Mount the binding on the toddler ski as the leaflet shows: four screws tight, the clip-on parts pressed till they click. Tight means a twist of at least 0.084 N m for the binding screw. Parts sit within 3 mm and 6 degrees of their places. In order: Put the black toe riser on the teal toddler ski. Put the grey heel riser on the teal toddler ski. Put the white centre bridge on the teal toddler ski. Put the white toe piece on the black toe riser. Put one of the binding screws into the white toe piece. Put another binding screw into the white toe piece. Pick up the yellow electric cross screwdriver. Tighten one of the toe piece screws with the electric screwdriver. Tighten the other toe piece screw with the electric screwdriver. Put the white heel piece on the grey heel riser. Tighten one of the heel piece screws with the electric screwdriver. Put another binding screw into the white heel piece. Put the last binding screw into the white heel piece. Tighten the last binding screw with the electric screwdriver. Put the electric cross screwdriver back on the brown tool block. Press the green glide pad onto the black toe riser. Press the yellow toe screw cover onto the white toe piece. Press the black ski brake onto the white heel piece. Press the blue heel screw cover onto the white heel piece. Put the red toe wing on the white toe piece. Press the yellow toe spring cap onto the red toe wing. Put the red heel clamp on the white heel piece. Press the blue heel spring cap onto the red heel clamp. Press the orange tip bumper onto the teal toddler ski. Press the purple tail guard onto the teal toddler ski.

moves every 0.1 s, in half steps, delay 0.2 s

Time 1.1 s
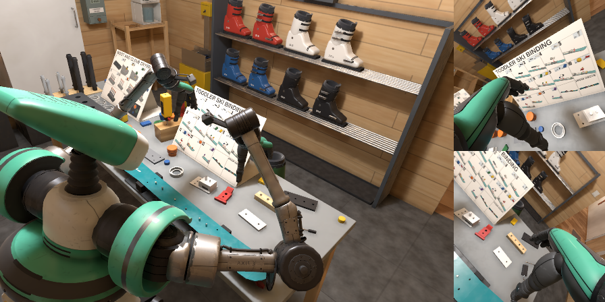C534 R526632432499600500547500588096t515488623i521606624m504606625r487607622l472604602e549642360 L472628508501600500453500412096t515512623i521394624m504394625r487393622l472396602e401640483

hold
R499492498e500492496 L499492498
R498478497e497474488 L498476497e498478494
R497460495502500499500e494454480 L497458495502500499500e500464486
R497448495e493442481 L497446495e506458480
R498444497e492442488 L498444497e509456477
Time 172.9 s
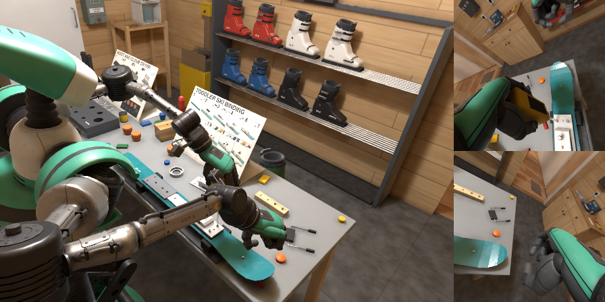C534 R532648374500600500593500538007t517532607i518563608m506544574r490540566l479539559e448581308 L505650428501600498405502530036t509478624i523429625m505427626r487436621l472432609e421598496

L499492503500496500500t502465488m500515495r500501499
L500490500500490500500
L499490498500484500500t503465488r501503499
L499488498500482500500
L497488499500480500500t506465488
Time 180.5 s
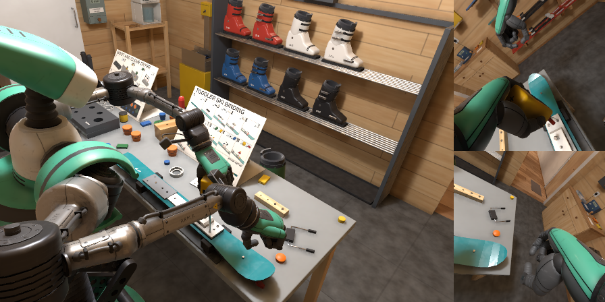C534 R532648375500600500593500538007t517532607i518563608m506544574r490540566l479539559e448581308 L499650422500600498428502569034t527479624i520427625m504433625r487437621l472432609e421604497

L500500500500470500500t484463485i500523493m501508497r500499500
L503498501500470500500
L501498502500470500500
L500496500499468498500t490464486r501503499e502498496
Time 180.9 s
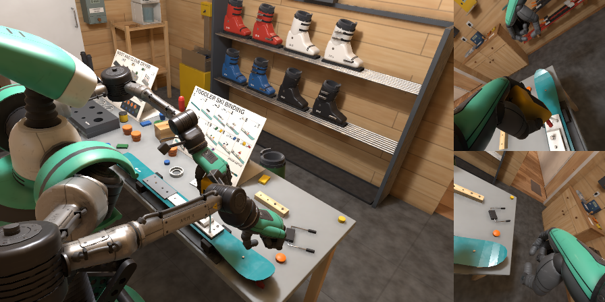C534 R531648374500600500593500538007t517532607i518563608m506544574r490540566l479539559e448581308 L499650422501600498414502551036t519479624i521427625m504430625r487438621l472432609e420599497

L500496500499470498500
L500496500500482500500
Lt498466488i499521494m500514496
hold
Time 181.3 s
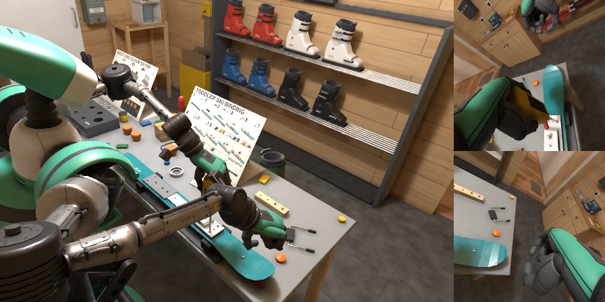C534 R532648374500600500593500538007t517532607i518563608m506544574r490540566l479539559e448581308 L499650422502600497404502529036t509478624i522428625m505427626r488436621l472432609e421597496

L499496503502502499500t501466488m500514495
hold
Lt502465488
hold
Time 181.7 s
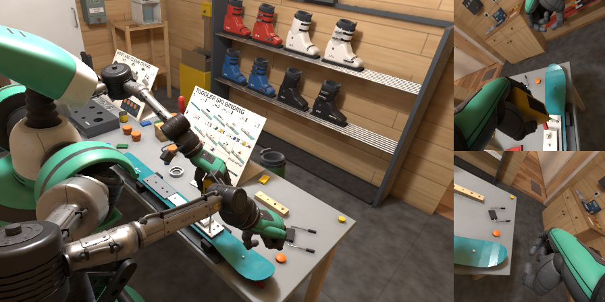C534 R532648374500600500593500538007t517532607i518563608m506544574r490540566l479539559e448581308 L500650422502600498403502526036t509478624i522429625m506427626r488436621l472432609e421597495

L498492501500496500500t503465488
L500490500500492500500
L499490498500488500500t505465488r500503499
L499490498500486500500
L497492499500484500500t508465488
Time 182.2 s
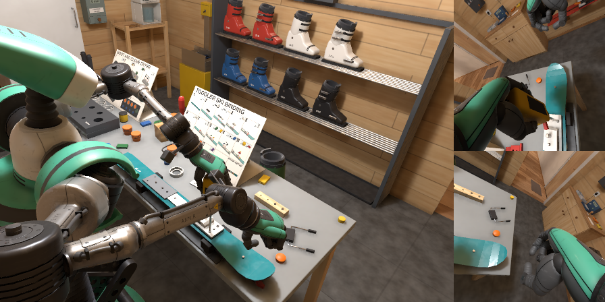C534 R532648375500600500593500538007t517532607i518563608m506544574r490540566l479539559e448581308 L500649422502600498403502523036t508479624i522429625m506427626r488437621l472432609e421596495

L497494499500484500500
L498496501500488500500t509464488m499515495
L500496500
Lt509464488r500500501
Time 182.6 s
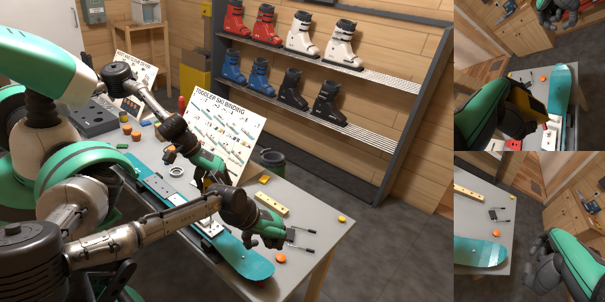C534 R532648374500600500593500538007t517532607i518563608m506544574r490540566l479539559e448581308 L499648422502600498401502512036t509479624i523429625m506427626r488438620l472432609e422595493

hold
Ri500500501
Rt501497504i500503505m500500504 Lt508464487i498521493r500496501
Rt500485514i500517516m499504521
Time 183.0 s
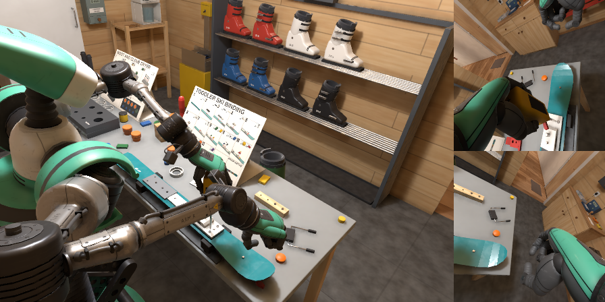C534 R532648375500600500593500538007t517532607i518563608m506544574r490540566l479539559e448581308 L500648422502600498400502509036t512479624i523429625m506428625r488438621l472432609e422594493

Rt501470517i502532516m498525542
Rt498465511i503534509m499548543 Lm499513496r500503499
Rt499473503i506524501m501556527
Rt498486499m502535508
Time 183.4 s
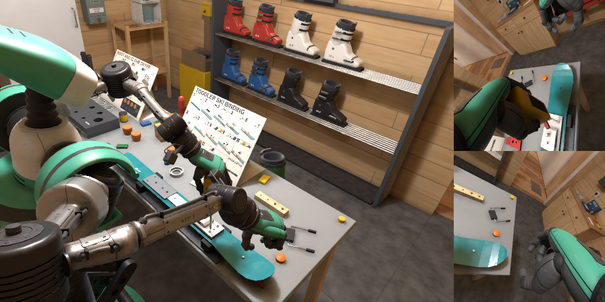C534 R532648375500600500593500538034t518516621i518581624m505548599r490540566l479539559e448581308 L500648422502600498400502509036t514479624i522428625m505428625r487435622l472432609e422594493

Rt498493499i503504499m501519500 Lr500500499
hold
Rm500504500
Li499522493r500503500
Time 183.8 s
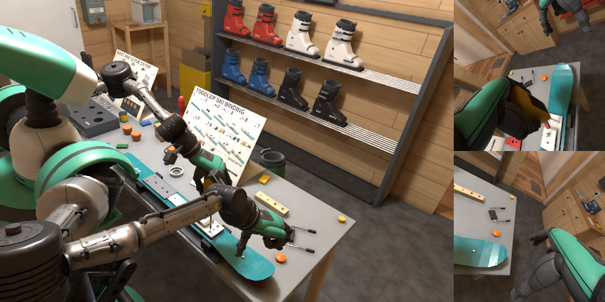C534 R532648375500600500593500538096t516489623i523605624m506603625r490540566l479539559e448581308 L500648422502600498400502510036t515479624i522428625m505428625r487438621l472432609e422594493

hold
hold
Lr500496501
hold
hold
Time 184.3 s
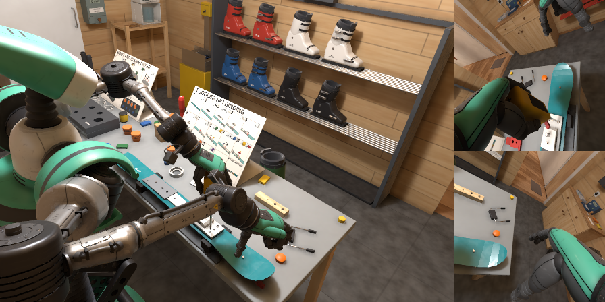C534 R532648375500600500593500538096t515488623i524606624m506607625r490540566l479539559e448581308 L500648422502600498400502510036t515479624i521428625m504428625r487439620l472432609e422594493

R499492513500498500500t500501500i500499500m500499500 L500484500m500512496r500502499
R498488530500496500500t500503501i500498501m500497500 L500466500r500504499
R494500558500492500500i500498501 L498438501
R493518585500490500500t500503501i500496501m500498500 L494420506r500501500
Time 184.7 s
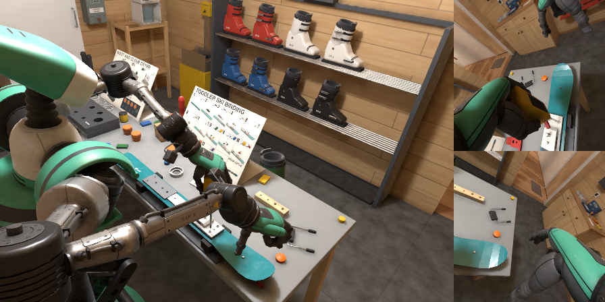C534 R532647376500600500592500539096t515488623i524605624m506606625r490540566l479539559e449581308 L500646422502600498400502510036t515479624i521428625m504428625r487437621l472432609e422594493

R491528601500488500500t500505501 L479418527501494502500r500496501e473450513
R492532607500486500500t500507502i500497501m500498501r500500498l500500498 L464430551501488502500e454446532
R492532607500486500500t500502500i500498500m500495500r500500501l500500501 L447456574500484500500e439464553
R490530608502486499500t500503500m500498500r499500500l500500499 L436480586500482500500r501502499
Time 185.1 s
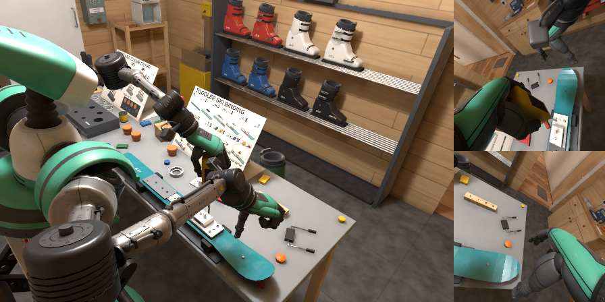C534 R530651394500600499589500545094t515493624i524601626m506604625r490540566l479539559e462583311 L497631426502600499400502507036t515479624i521428625m504428625r487437621l472432609e419588494

R489530606502486499500t500499499i500500499r500500501l500500501 L432496591499480503500r501504499
R488530605502488499500t500503500i500497500m500496500 L433496592499480503500
R485532604500488500500t500503500i500496500 L433498592499480503500e415498556
R480532603500486500500t500504500i500495500m500495500 L432498591501478502500r500499500
